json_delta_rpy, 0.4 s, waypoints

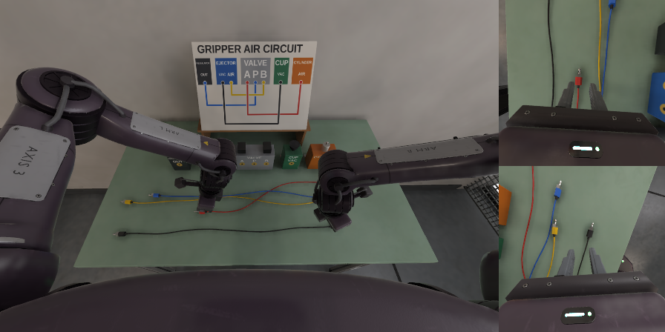R 346 -255 103, 13 -29 -95, -93 -38 -2, 28. L 404 164 64, 1 35 -94, 100 -2 0, 29. Base. Head 0 56. Camera 128 -1 709, 56 0 -83, 0 -100 0

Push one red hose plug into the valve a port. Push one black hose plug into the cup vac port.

{"right": {"position": {"x": 1.3, "y": -21.5, "z": -37.7}, "rotation": {"roll": -1.8, "pitch": 0.3, "yaw": -20.5}}, "left": {"position": {"x": -0.7, "y": -0.9, "z": 0.3}, "rotation": {"roll": 0.0, "pitch": 0.1, "yaw": 0.0}, "grip": 0.31}}
